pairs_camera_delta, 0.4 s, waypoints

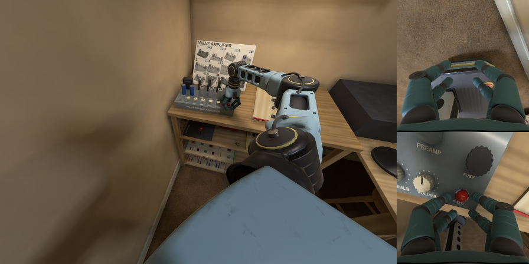R 185 -152 790, 1 64 77, 100 -7 4, 33, tips 19 -26 131, 19 23 131, -19 19 130, -19 -19 130. L -215 865 554, 7 69 72, -60 -55 58, 40, tips 19 28 131, 19 -28 131, -19 -28 131, -19 27 131. Base. Head -47 50. Camera 1398, 0 -64 -77

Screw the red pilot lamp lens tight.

R: position x=+12 y=-4 z=+3 rotation rx=-0.1 ry=-25.9 rz=-31.0 grip=-2 thumb thumb_x=+0 thumb_y=+3 thumb_z=+0 index index_x=+0 index_y=+0 index_z=+0 middle middle_x=+0 middle_y=+5 middle_z=+1 ring ring_x=+0 ring_y=-3 ring_z=+1 | L: position x=+0 y=+0 z=+0 grip=-1 thumb thumb_x=+0 thumb_y=+0 thumb_z=+0 index index_x=+0 index_y=+0 index_z=+0 middle middle_x=+0 middle_y=-1 middle_z=+0 ring ring_x=+0 ring_y=+1 ring_z=+0 | base forward=+0 left=+0 turn_left=+0.0
